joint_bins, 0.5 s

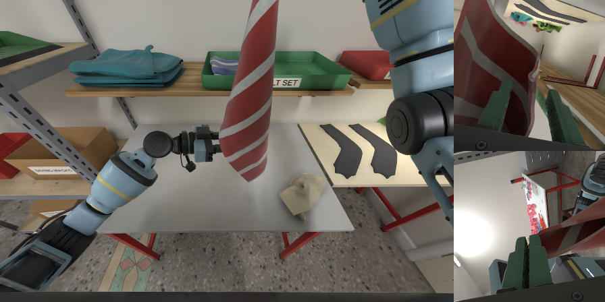R joints 121 14 -26 59 119 -98 -127, 533 -66 1345, -25 93 -27, 7 -26 -96, 3. L joints 69 25 -40 103 93 -45 -40, 539 -22 993, 21 -97 -14, 98 21 -1, 40. Torso joints 394. Base. Head 0 46. Camera 199 0 1299, 70 0 -72, 0 -100 0

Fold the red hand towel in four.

128 128 128 128 128 128 128 14 129 124 126 125 126 129 127 94 128 128 128 128 128 128
